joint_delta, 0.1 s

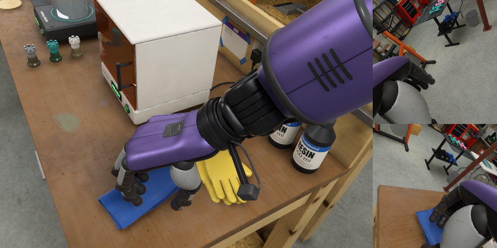R joints -4 144 -42 120 -121 -13 -115, 547 -743 962, 0 -2 -100, 100 8 0, 60, tips 26 39 217, 37 125 219, 7 125 219, -22 126 213, -48 130 191. L joints 91 16 -75 102 52 -99 78, 769 -14 1037, 0 0 -100, -100 0 0, 168, tips 26 19 216, 37 -182 218, 7 -183 219, -22 -184 213, -49 -181 180. Torso joints 411. Camera 432 -368 1582, 13 -70 -70, -96 -26 8

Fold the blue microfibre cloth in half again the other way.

R464512508463417426535500t500499500i500501500r500501501l500499500 L501500501498502500498500
